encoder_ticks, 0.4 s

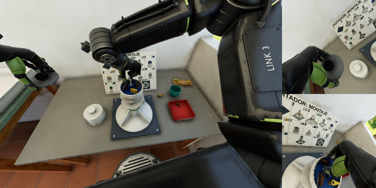R joints 126 13 -110 106 92 -94 127, 444 -49 281, 0 0 -100, 75 -66 0, 13, tips 15 27 124, 15 67 125, 6 44 74, -10 40 66, -22 39 60. L joints 119 67 -87 117 90 -83 42, 435 258 360, 0 -1 -100, -99 17 0, 80, tips 16 -3 125, 20 -99 126, 4 -97 125, -12 -94 121, -28 -95 107. Torso joints 329. Camera 96 -18 582, 62 -16 -77, -25 -97 0
3485,2190,800,3252,3097,977,3490,13,15,27,124,15,67,125,6,44,74,-10,40,66,-22,39,60,3403,2809,1058,3383,3067,1102,2530,80,16,-3,125,20,-99,126,4,-97,125,-12,-94,121,-28,-95,107,329

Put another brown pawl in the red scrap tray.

3481,2190,798,3254,3094,979,3494,9,15,32,124,15,62,125,6,44,74,-10,40,66,-21,39,60,3404,2809,1058,3383,3067,1102,2530,65,16,-26,124,19,-94,127,6,-86,125,-12,-93,122,-28,-96,107,329
